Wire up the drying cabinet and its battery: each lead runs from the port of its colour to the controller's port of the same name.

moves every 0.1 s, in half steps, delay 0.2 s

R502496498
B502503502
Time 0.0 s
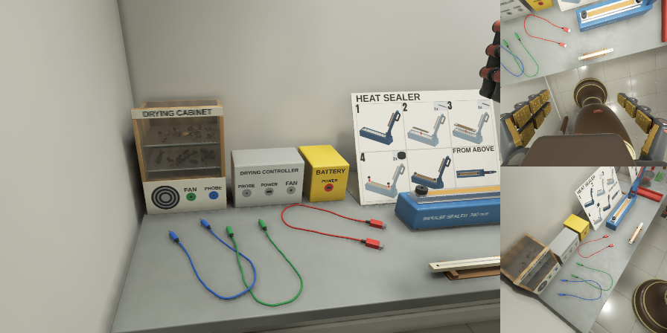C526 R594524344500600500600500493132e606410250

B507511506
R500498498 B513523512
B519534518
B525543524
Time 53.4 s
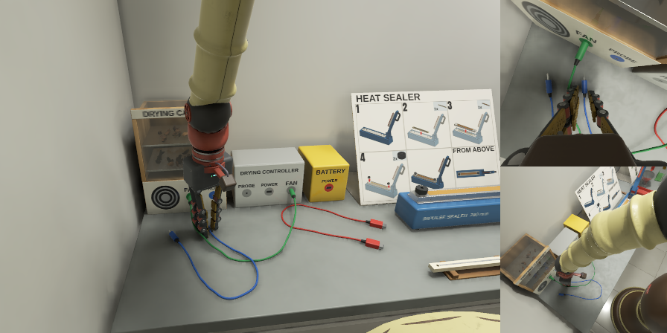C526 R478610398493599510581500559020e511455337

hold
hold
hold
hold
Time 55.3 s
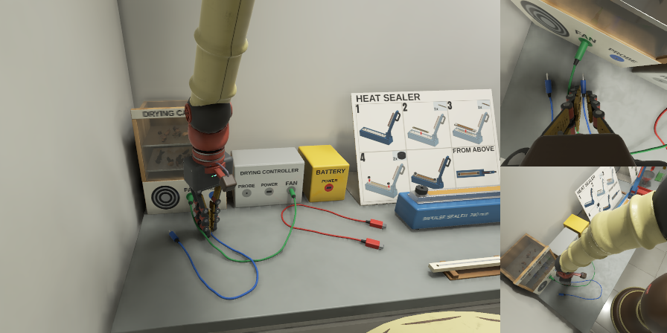C526 R478610399493599510581500559010e511455337

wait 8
R506488499500502502500
R510482500500504502500
R516474502500506502500
R520472503500508500500
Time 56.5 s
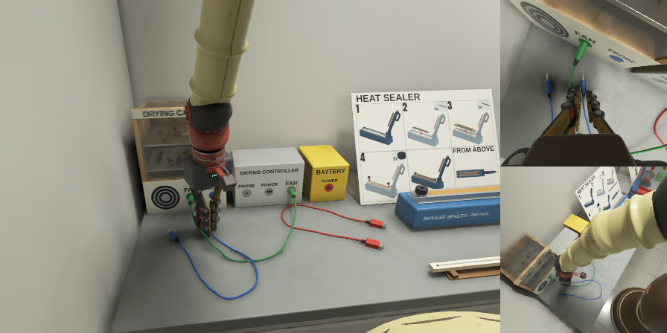C526 R478610399493599510581500558010e512455337

R524474504500512500500
R528478504500514500500
R534482506500518500500
R540484505502522500500
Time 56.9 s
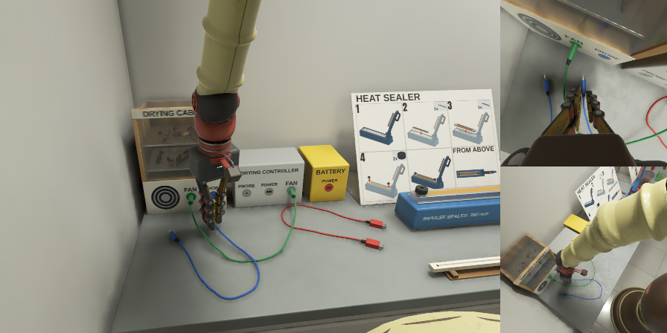C526 R482605400492599511585501553010e515452336

R544486506502524500500
R545486509500524500500
R543486510500522500500
R542490512500522500500
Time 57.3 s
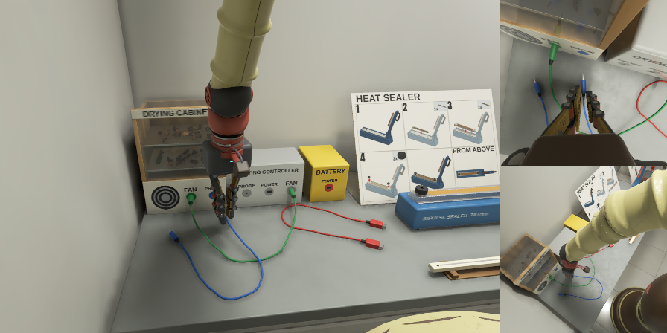C526 R489602401493599512591501541010e519449335

R538492513500522500500
R534492514500522498500
R527494517500518498500
R523494518502512500500
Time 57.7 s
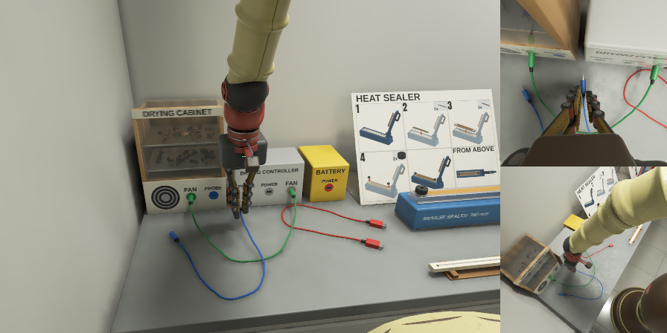C526 R497601404495599513597502526010e523448336

R516496518502508500500
R514494518500506500500
hold
hold
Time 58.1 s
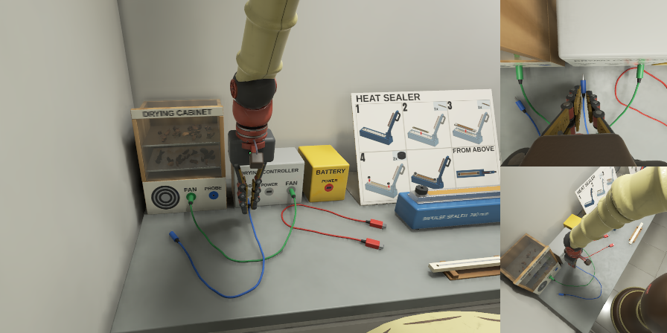C526 R502600408497599514599501516010e525448337

R500496498502500500500
hold
R502496499
hold
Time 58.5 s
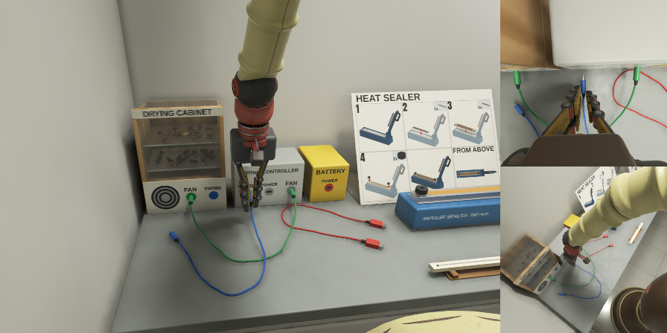C526 R502600409497599514599501514010e525449338

R502498500
hold
R500498502
R500498502
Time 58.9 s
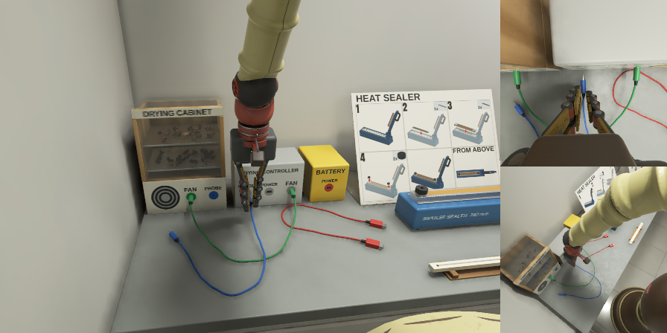C526 R502600409497599514599501514010e525449338

R499500504
hold
R500498502
R500496502
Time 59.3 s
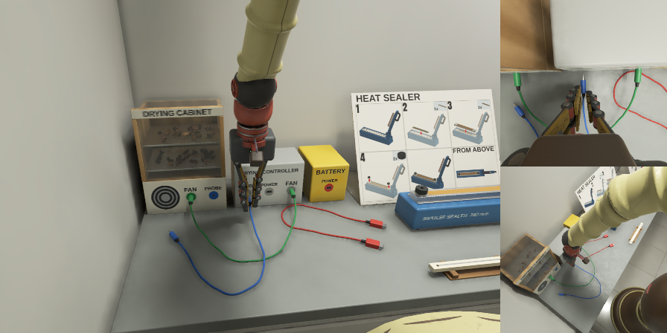C526 R502601410497599514599501514010e525449338

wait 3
R502496499
hold
R504494501
hold
hold
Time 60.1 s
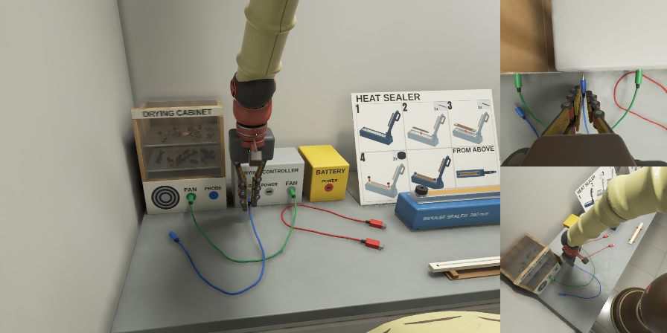C526 R501601411497599514599501514010e525450339

R502496500
R501496502
R501496502
R501496502
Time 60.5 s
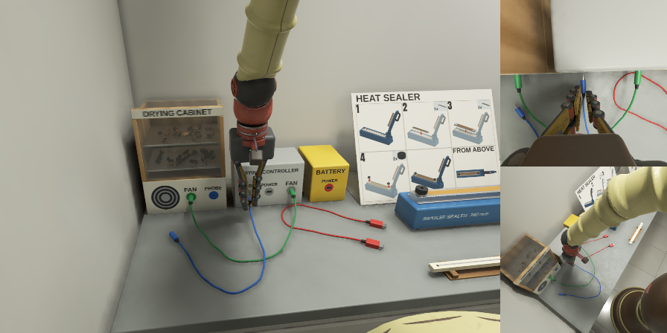C526 R502600411497599514599501514010e525450339

R501496502
hold
R501498502
R501496502
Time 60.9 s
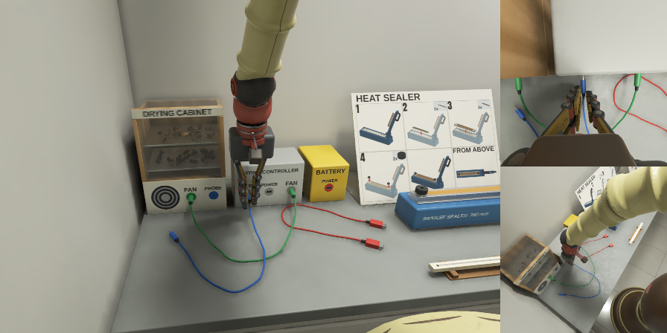C526 R501600412497599514599501514010e525450339

R501496502
R503496505
hold
R502496499
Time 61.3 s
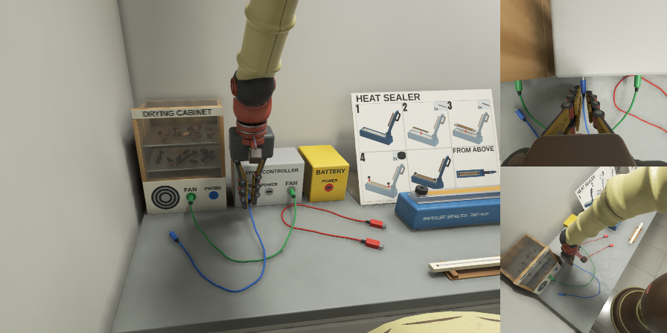C526 R501600413497599514599501514010e525450340

hold
hold
hold
hold
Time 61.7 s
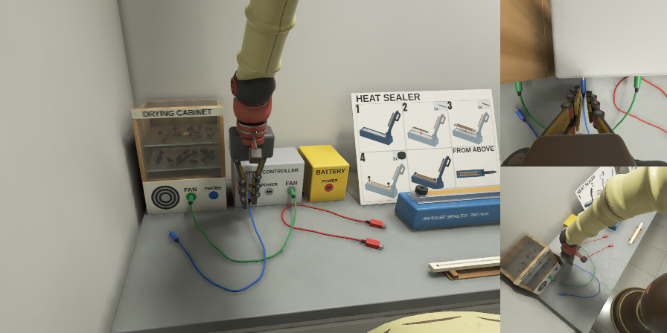C526 R501600413497599514599501515010e525450340

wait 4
R502496500
hold
R501496502
hold
R501496504
hold
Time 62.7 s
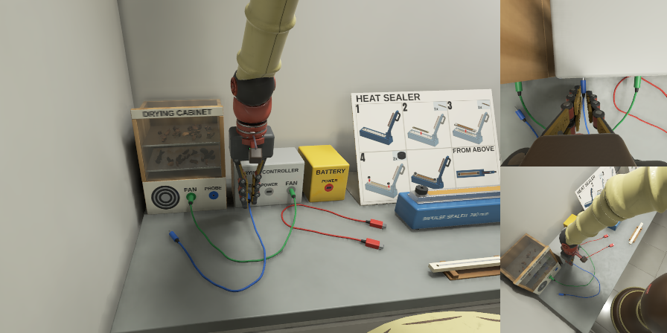C526 R501600413497599513599501515010e525451340

R503496507
R501496506
R501496506
R501496506
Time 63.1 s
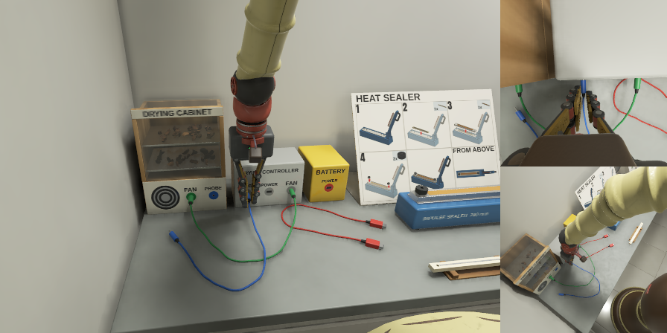C526 R501600414497599513599501515010e525451340

hold
R500496508
R502496509
R502496511
